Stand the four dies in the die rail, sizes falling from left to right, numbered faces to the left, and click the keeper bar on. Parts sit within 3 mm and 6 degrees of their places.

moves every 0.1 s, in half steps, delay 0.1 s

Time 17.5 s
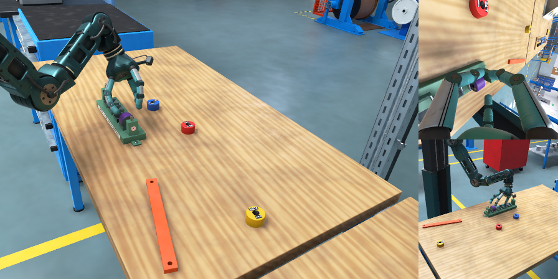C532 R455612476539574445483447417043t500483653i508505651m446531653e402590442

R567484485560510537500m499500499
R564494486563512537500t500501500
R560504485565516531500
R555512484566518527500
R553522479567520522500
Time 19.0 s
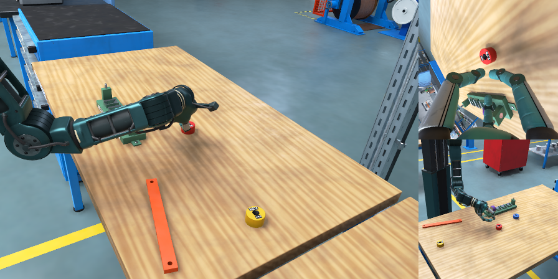C532 R486619466502574567448558438043t500484653i509505652m445532652e412599405

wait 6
R499500502
hold
R499500502
hold
hold
R526516516
R551532532
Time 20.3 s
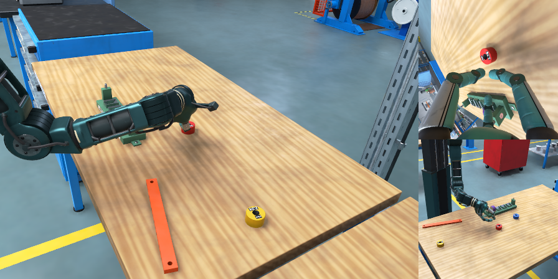C532 R487621467503574567448558438043t500484653i509505652m445532652e413598406

R560540540
R552540535
R531536531500500500500
R514530527
R501522521
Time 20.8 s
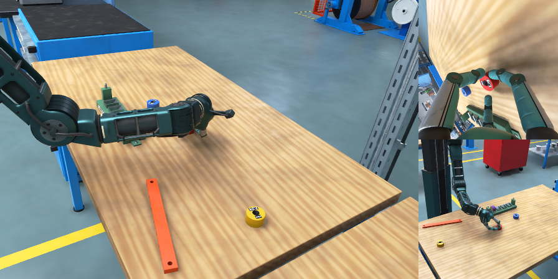C532 R498630476502574567448558437043t500484653i509505652m445532652e424592410

R494514516
hold
R497504503
hold
hold
Rt500505499m510494500
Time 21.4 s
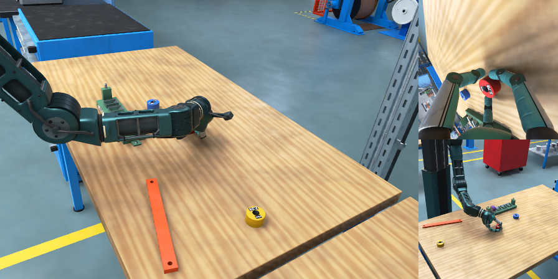C532 R497632478502574567448558437043t500484653i509505652m445532652e424592411

Rm515491500
Rt500504500m514492500
Rm512493500
Rm513493499
R501500498i500500501m513492499
Rt500501500
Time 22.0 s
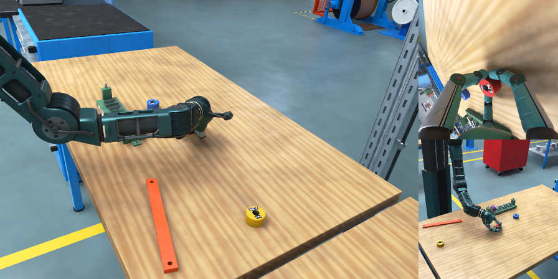C532 R497632478502574567448558437030t500489653i509505653m458524653e424592411

Rt500502499i499499501
Rt500503499i498499500
Rt500503498
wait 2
R500478500
R499454502497498500500
R488434508484492494500t500500501i499499498
R469430516466486490500
